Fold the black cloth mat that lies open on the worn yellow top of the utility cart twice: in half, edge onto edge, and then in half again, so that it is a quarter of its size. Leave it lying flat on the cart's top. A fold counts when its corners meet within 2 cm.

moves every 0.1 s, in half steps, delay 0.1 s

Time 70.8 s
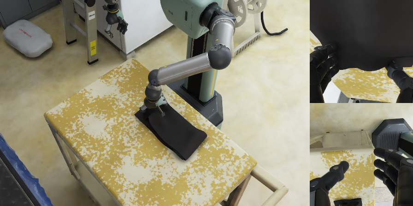C554 R442827611500600500574500567045t500468645i523531647m500531647r477531647e427739683 L492867516497595532411512456083t500551645i523450646m500450646r477450646e562763502

Lt500501500
hold
hold
L501502502502500499500
L503500503505502495500
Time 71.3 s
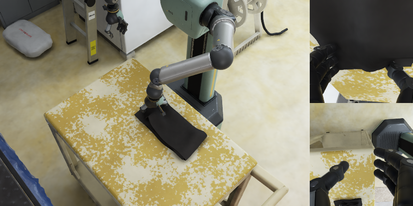C554 R442827611500600500574500567045t500468645i523531647m500531647r477531647e427739683 L492867516496595531411511456083t500551645i523450646m500450646r477450646e562762502

L503498505506502491500
L503494505509502490500i500500501
L503488505509500490500
L503486505506500491500
L503484503505502495500t500499499
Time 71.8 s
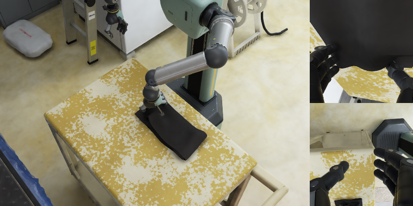C554 R442827611500600500574500567045t500468645i523531647m500531647r477531647e427739683 L492865517504593537412520458084t500552645i523450647m500450646r477450646e558762503

L503482503505502495500
L504482501505500495500t500499500
L503484503503500497500i500500499
L507488506503500497500
L511490507
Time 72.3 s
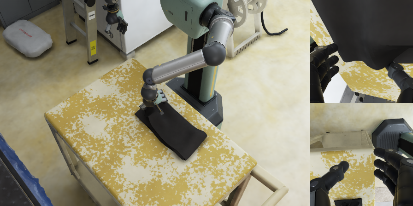C554 R442827611500600500574500567045t500468645i523531647m500531647r477531647e427739683 L493861517508591540412525460083t500551645i523451647m500450646r477450646e555760504

L511494507
L509496506
hold
hold
hold
L499500502t500497500i500504500m500504500r500504500
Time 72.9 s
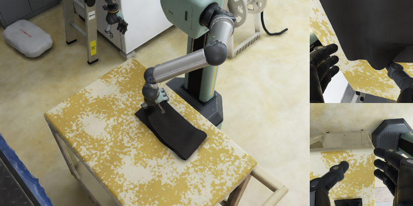C554 R442827611500600500574500567045t500468645i523531647m500531647r477531647e427739683 L494860518508591541412526460083t500551645i523451646m500450646r477450646e557759504

L499502502t500495500i500506500m500505500r500505500
L498504499498502499500m500505500r500505500
L494504498i500506500m500505500r500505500
L494506498498500499500t500498500m500505500r500505500
L496508499498500499500t500498500e490512497
